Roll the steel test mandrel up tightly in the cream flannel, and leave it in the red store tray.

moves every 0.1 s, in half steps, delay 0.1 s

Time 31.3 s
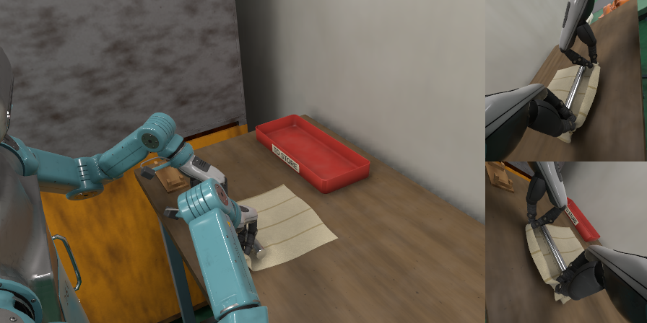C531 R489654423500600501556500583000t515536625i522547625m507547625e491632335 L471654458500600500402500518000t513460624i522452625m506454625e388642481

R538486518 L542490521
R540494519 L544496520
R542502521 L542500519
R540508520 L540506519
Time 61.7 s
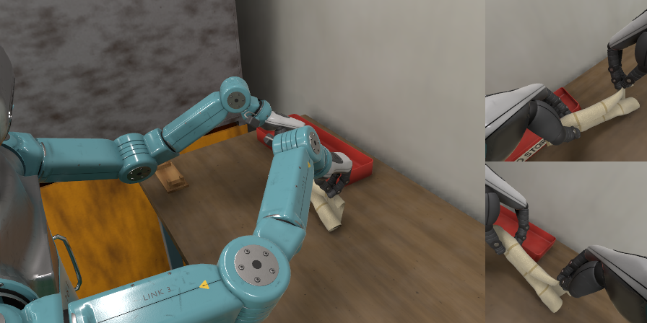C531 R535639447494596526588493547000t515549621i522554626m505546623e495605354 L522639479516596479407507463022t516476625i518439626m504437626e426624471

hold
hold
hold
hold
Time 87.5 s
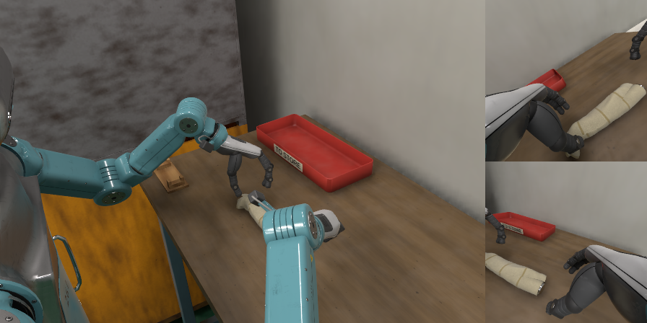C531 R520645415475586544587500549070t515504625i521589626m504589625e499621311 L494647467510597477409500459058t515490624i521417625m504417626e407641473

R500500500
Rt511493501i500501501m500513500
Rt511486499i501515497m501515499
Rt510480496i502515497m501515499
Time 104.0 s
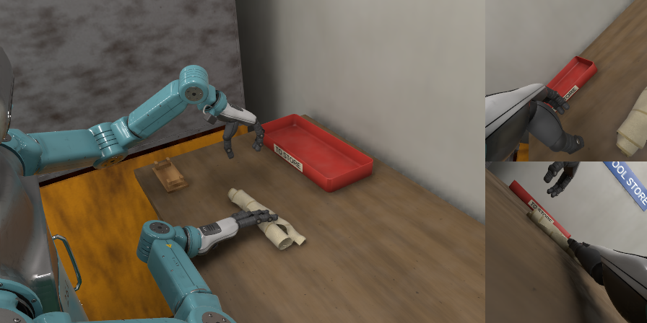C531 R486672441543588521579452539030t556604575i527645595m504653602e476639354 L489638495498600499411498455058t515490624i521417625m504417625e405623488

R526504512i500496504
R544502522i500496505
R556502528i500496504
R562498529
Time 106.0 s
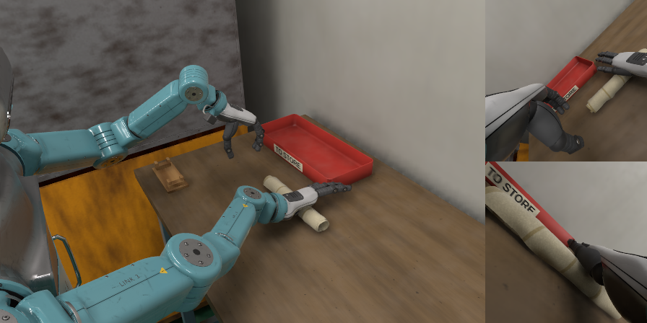C531 R531671463542588521580453539030t555603576i526643597m504653602e469621376 L489637495498600499411498455058t515490624i521417625m504417625e405623488

Rt501501499
hold
hold
Rt501500499
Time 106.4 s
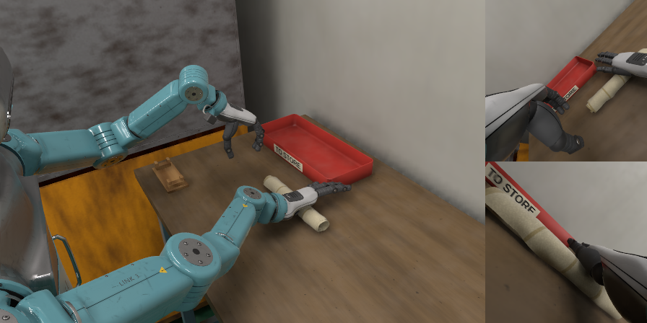C531 R531671463542588521579453539029t556604574i526643597m504653602e469621376 L489638495498600499411498455058t515490624i521417625m504417625e405623488

R501500498t499501500
R502490499t499500500
R502476501500500500500t501500500 L502502499
R498462499501498504500t499500500e537486482 L505502497498500499500
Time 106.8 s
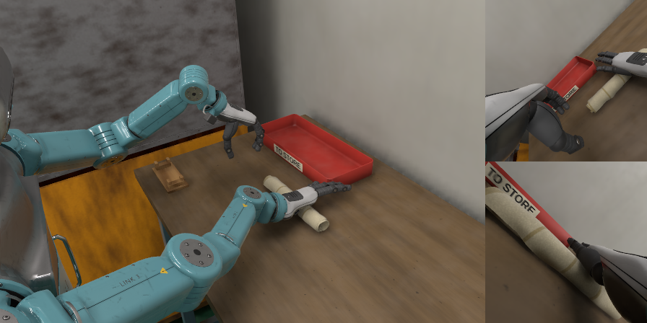C531 R531671463542588521579453539029t557604574i526643597m504653602e469621375 L489638495498600499411498455058t515490624i521417625m504417625e405624488

R497458497502496509500t500500501e547476477 L511506491497500497500
R500456494500494515500e547468475 L521510486493500496500
R500456492500494521500e545466474 L529516480489500495500
R497458489501492525500e547464470 L539518474488500492500
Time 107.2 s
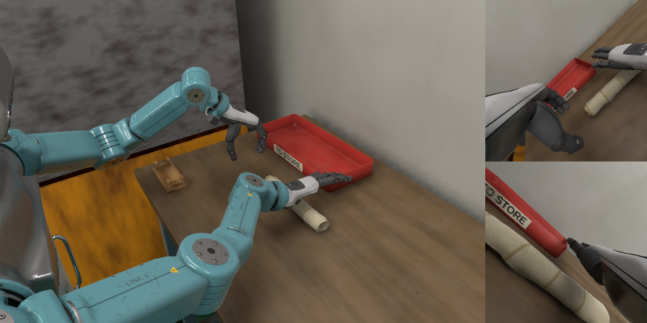C531 R530662462536591522581458540030t557603574i526643597m504653602e478617371 L492639493500600497411498455058t515490624i521417625m504417625e406624487

R494464484500490529500t498501500e544464465 L545520470486500492500
R494466479501490532500e541462467 L547520470486500492500
R496468480500490534500e535462469 L543520469486500492500
R495470482500490534500t501500500e527466475 L541518469486500492500
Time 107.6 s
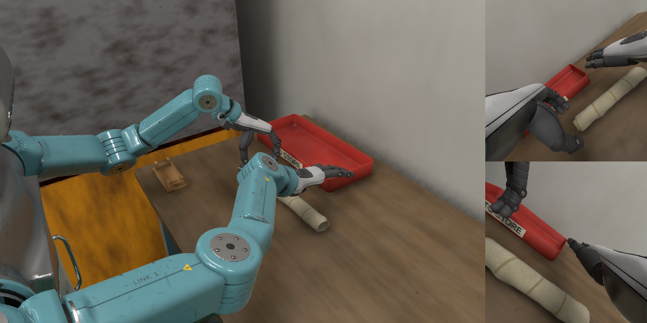C531 R529655459516596524585474546029t556604575i526643597m504653602e487610364 L501643487505599487411499455058t515490624i521417625m504417625e411627482

R496470484502490534500 L539518468486500492500
R497470482503488532500 L541518469486500490500
R498478485500490527500t499500500 L533516474490500493500
R500488492t498501500 L519508487495500496500
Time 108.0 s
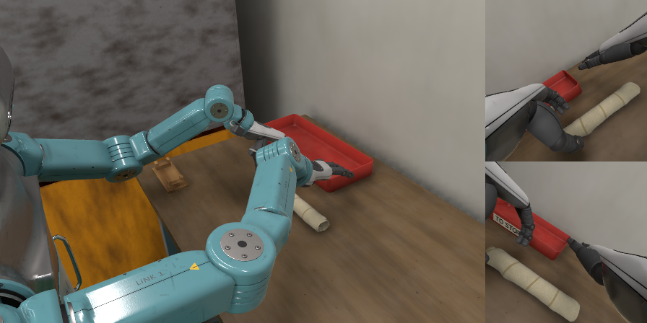C531 R527648455491596525585494552030t557603574i526643597m504653602e492604359 L510646480511597476410499456058t515490624i521417625m504417625e416629478

Rt499500500
hold
hold
R500500500502500501500
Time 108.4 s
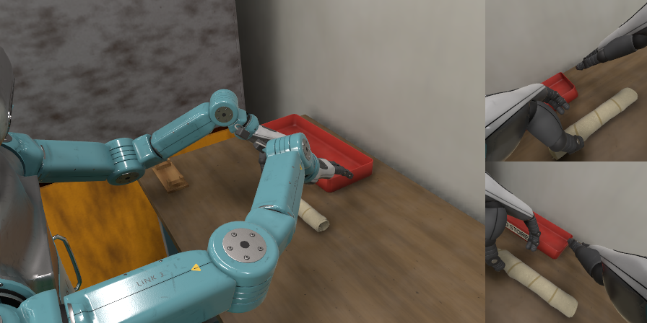C531 R526647454485596524584500554029t555604574i526643597m504653602e492603359 L512647479513596474410500456058t515490624i521417625m504417625e417629476

R500500500t509494503i500496504m500499502
Rt522471518i498486514m500489510
Rt515441537i496476520m500472519
Rt483417545i495470521m500467518
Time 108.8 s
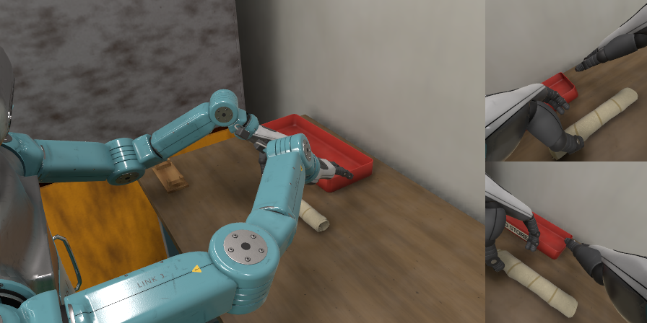C531 R527647454485596525584499554034t567595580i526638603m504650606e492604359 L512647479513596474410500456058t515490624i521417625m504417625e417629476

Rt445414532m500470512
Rt445441513i499486507m500481505
Rt468469500m500489502
Rt487488497i500498501
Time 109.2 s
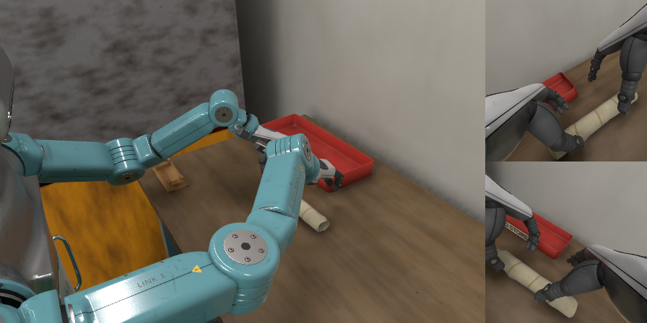C531 R527647454485596525584499554095t530500626i521608623m505612625e492604359 L512647479513596474410500456058t515490624i521417625m504417625e417629476

R500502500t494501500i500497501m500496500
R498508499t495510501i500492501m500491500 L500508500500498500500
R495516496i500488501m499488500 L500516500
R495524496498500501500t499511500m499488500 L500522500
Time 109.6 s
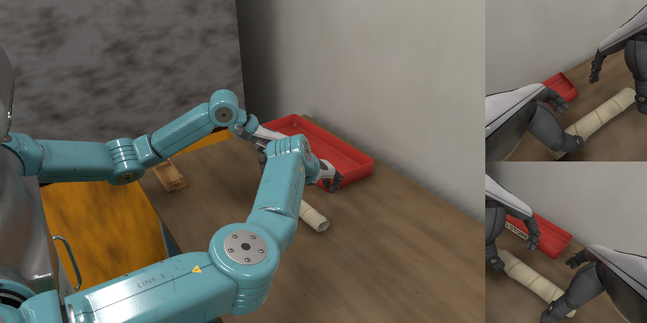C531 R526647454485596525584499554094t516494625i521601626m505604625e492604359 L512648479513596474411500455058t515490624i521417625m504417625e417630476

R497530497t500509499i500495498m500488500 L499524502499500498500
R498534499t500509499i500493499m500488500 L499532502
R500536500t500501500i500499500m500499500 L500536500500498500500
R500534500t500511500i500491500m500496500 L501536498e492508500
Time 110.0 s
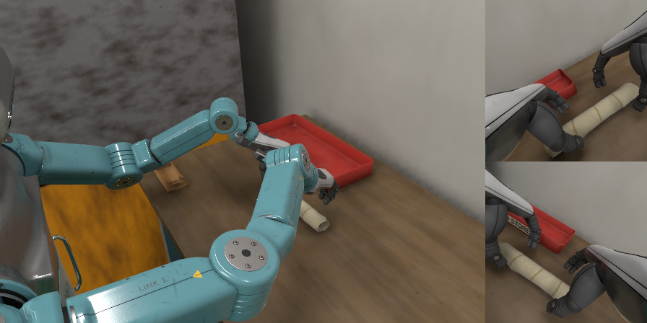C531 R526653454484596524584500554067t515507624i521590625m504587625e492607358 L512653479514596474411501455058t515490624i521417625m504417625e415632476

R501528498t500503500i500496500 L500528500
R500518500i500496500 L499516502
hold
hold
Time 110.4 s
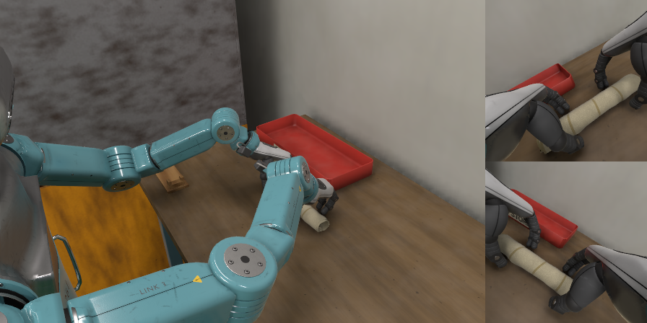C531 R526659454484596524584500554057t515512624i521584625m504584625e491610359 L512659479514596474411500454058t515490624i521417625m504417625e414634475

Rt500502500i500498500m500498500 Lt500498500i500502500m500502500
Rt500504500i500495500m500495500 Lt500495500i500505500m500505500
Rt500504500 Li500505500
Rt500504500i500495500m500495500 Lt500496500i500505500m500505500
Rt500504500i500495500m500495500 Lt500496500i500505500m500505500
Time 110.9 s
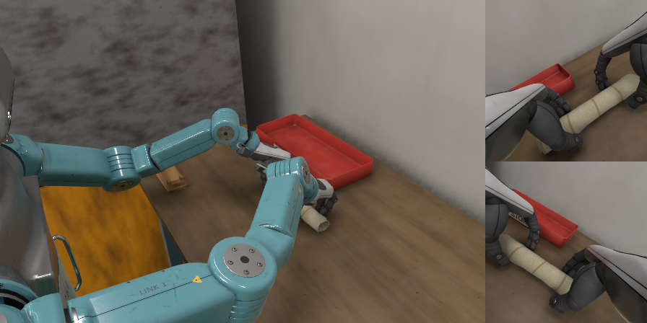C531 R526659454484596524584500554050t515514624i521579626m504580625e491610359 L512659479514596474411501454050t515485624i521421625m504420625e414634475

Rt500504500i500494500m500495500 Lt500496500i500505500m500505500
Rt500504500i500494500m500495500 Lt500496500i500505500m500505500
Rt500504500i500494500m500495500 Lt500496500i500505500m500505500
Rt500504500i500494500m500495500 Lt500496500i500505500m500505500
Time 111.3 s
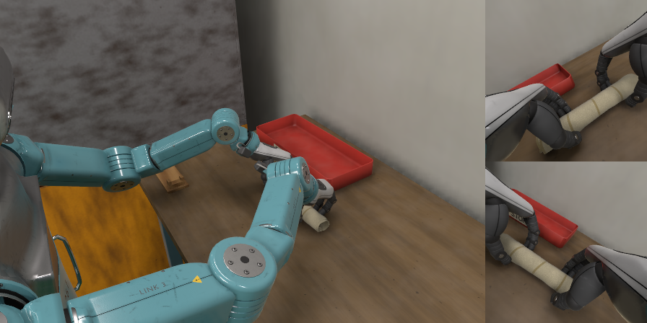C531 R526659454484596524584500554039t515519624i521572626m504573625e491610359 L512659479514596474411500454039t515481624i521428625m504426625e414634475

Rt500504500i500494500m500495500 Lt500496500i500505500m500505500
Rt500504500i500494500m500495500 Lt500496500i500505500m500505500
Rt500504500i500493499m500495500 Lt500496500i500505500m500505500
Rt500504500i500492499m500495500 Lt500496500i500505500m500505500
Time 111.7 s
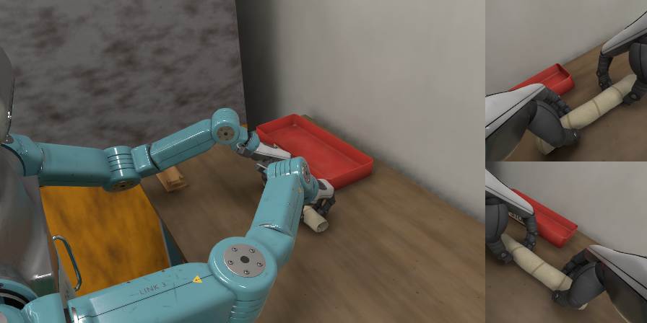C531 R526659454484596524584500554029t515523624i521567626m504567625e491610359 L512659479514596474411500454029t515477624i521434625m504432625e414634475

Rt500505500m500495500 Lt500495500i500506500m500505500
Rt500506500i500498499m500495500 Li500507500m500505500
Rt500502499m500495500 Lt500498500i500508499m500505500
Rt500502499m500494499 Li500503499m500505500
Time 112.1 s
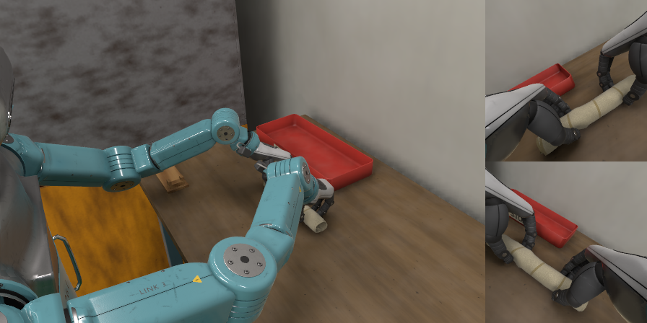C531 R526659454484596524584500554026t515523625i521565626m504563626e491610359 L512659479514596474411500454026t515477625i521436627m504436626e414634475

Rt500509498i500495499m500497498 Lm500506499
Rt501520495i499489497m500495497 Lm500506499
Rt502523494i499488496m500494497 Lm500504499
Rt501518496i499490497m500495498 Lt501485497i499509497m500504498
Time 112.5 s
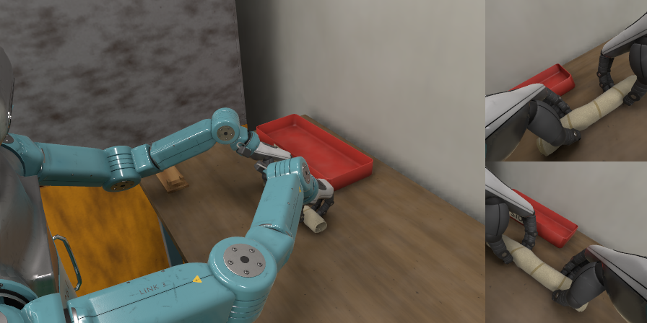C531 R526659454484596524584500554025t515523624i521564625m504563625e491610359 L512659479514596474411501454026t515479625i521437626m504438626e414634475

Lt502474493i499516495m500508496
Lt503466488i499521492m500511495
Rt502521495i500488497m501493498
Rt502523494i500486496m501492497
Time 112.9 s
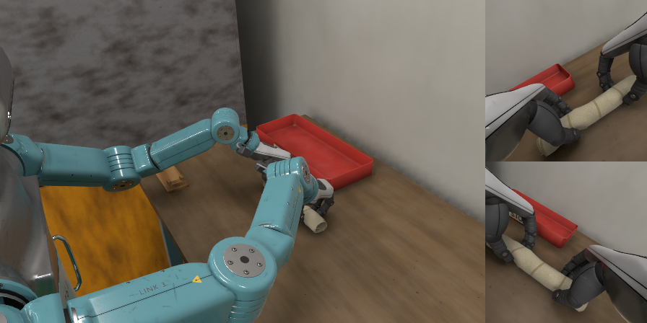C531 R526659454484596524584500554025t515524625i521565625m504563626e491610359 L512659479514596474411500454024t515477625i521438626m504438626e414634475

Rt502526493i499484495
Rt502529491i499482494m500490496 Lt503467489i498521492m501512495
Rt503531489i499480493m500489495
Rt503532488 Li499522492
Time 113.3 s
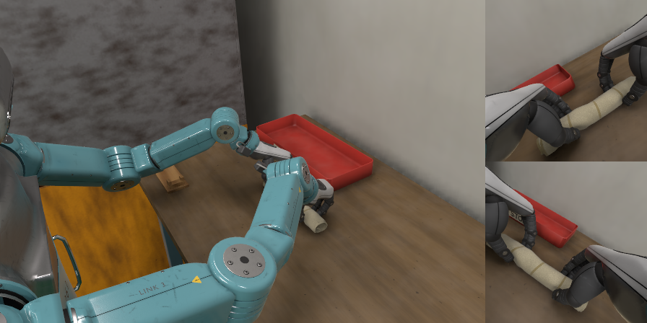C531 R526659453484596524584500554024t515524625i521565626m504563626e491610359 L512658479514596474411501454024t515476625i521438626m504437626e414633475

Ri499479492m500488495 Lt503466489
R500500500t503532489 Lm500513495
R500498500 L501502498
R500492500i499480493 L501496498t502465488i496521491
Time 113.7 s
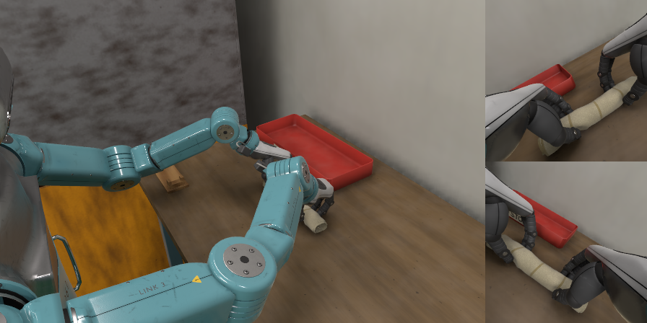C531 R526659454484596524584500554024t516524625i521564625m503563626e491610359 L512658479514596474411500454024t516477625i524440626m505438626e414633476

R500484500t503534488 L502486499m500513495
R500476500 L502476501
R500468500i500479493 L500466500
R498466499 L500464500
